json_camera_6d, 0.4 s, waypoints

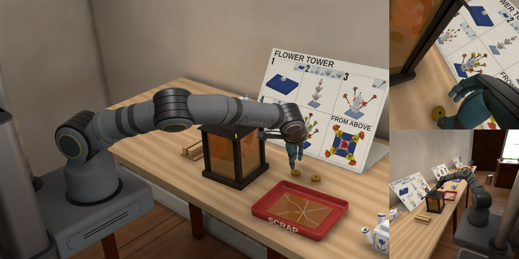R 286 90 1410, 10 89 45, 41 -45 79, 37, tips 13 15 104, 20 64 105, 5 65 105. Base. Camera 793, -10 -89 -45
{"arm": {"position": [0.286, 0.090, 1.410], "rotation": [-0.907, -0.108, 0.407, 0.410, -0.448, 0.794], "gripper": 0.037, "thumb": [0.013, 0.015, 0.104], "index": [0.020, 0.064, 0.105], "middle": [0.005, 0.065, 0.105]}, "base": [0.000, 0.000, 0.000]}

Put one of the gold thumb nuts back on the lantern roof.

{"arm": {"position": [0.290, 0.110, 1.419], "rotation": [-0.907, -0.108, 0.408, 0.411, -0.448, 0.794], "gripper": 0.032, "thumb": [0.013, 0.018, 0.104], "index": [0.020, 0.060, 0.105], "middle": [0.005, 0.061, 0.105]}, "base": [0.000, 0.000, 0.000]}
